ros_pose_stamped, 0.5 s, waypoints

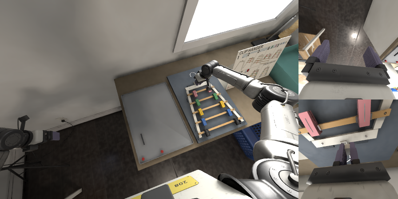R 500 -497 75, 0 1 -100, -1 100 1, 13. L 386 471 211, 0 0 -100, 0 -100 0, 94. Base. Head -18 69. Camera 213 -17 800, 35 -11 -93, -31 -95 0
right_pose: {position: {x: 0.5003, y: -0.4971, z: 0.0754}, orientation: {x: -0.007, y: 1.000, z: 0.003, w: 0.001}}
right_gripper: {position: 0.0129}
left_pose: {position: {x: 0.3862, y: 0.4711, z: 0.2109}, orientation: {x: -1.000, y: 0.000, z: 0.000, w: 0.000}}
left_gripper: {position: 0.0940}
base: {forward: 0.0000, left: 0.0000, turn_left: 0.000}
head: {pan: -0.314, tilt: 1.198}

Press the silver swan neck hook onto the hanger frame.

right_pose: {position: {x: 0.5100, y: -0.5130, z: 0.0584}, orientation: {x: -0.008, y: 1.000, z: 0.000, w: 0.002}}
right_gripper: {position: 0.0002}
left_pose: {position: {x: 0.3861, y: 0.4714, z: 0.2109}, orientation: {x: -1.000, y: 0.000, z: 0.000, w: 0.000}}
base: {forward: 0.0000, left: -0.0001, turn_left: 0.000}
